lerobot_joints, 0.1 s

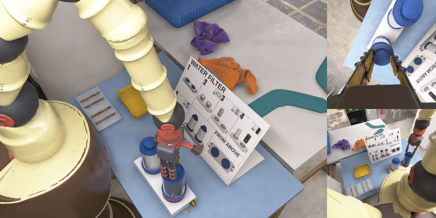R joints 25 17 26 122 -1 14 -162, 389 -167 218, -1 0 -100, 67 74 -1, 42. Torso joints 409. Camera 250 -620 1134, 17 59 -79, 93 -35 -6
{"j1.pos": 25.0, "j2.pos": 17.3, "j3.pos": 26.1, "j4.pos": 122.4, "j5.pos": -0.6, "j6.pos": 14.3, "j7.pos": -162.2, "grip.pos": 32, "t1.pos": 409.4}

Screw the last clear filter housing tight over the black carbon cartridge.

{"j1.pos": 24.9, "j2.pos": 18.1, "j3.pos": 26.7, "j4.pos": 121.9, "j5.pos": -0.5, "j6.pos": 13.5, "j7.pos": -155.5, "grip.pos": 25, "t1.pos": 409.4}
